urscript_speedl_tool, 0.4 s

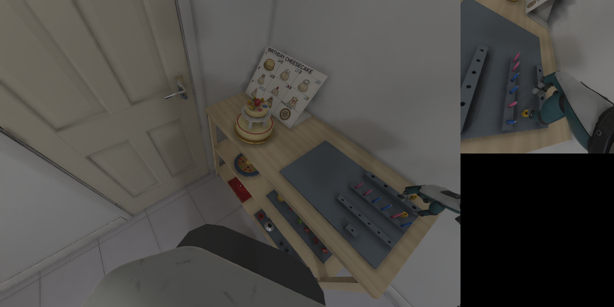R 646 603 214, -1 100 0, -17 0 99, 34, tips 15 22 124, 24 71 126, 6 72 125, -10 40 66, -21 39 59. Base. Camera 696, 0 80 60, 100 0 0

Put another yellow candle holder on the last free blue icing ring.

speedl(in_tool([-0.023, -0.036, 0.053, 0.00, -0.01, 0.07]), a=5)
rq_move(164)
set_thumb([0.000, 0.000, 0.000])
set_index([0.000, 0.000, 0.000])
set_middle([0.000, 0.000, 0.000])
set_ring([0.000, 0.000, 0.000])
set_little([0.000, 0.000, 0.000])
set_base([0.000, 0.000, 0.000])
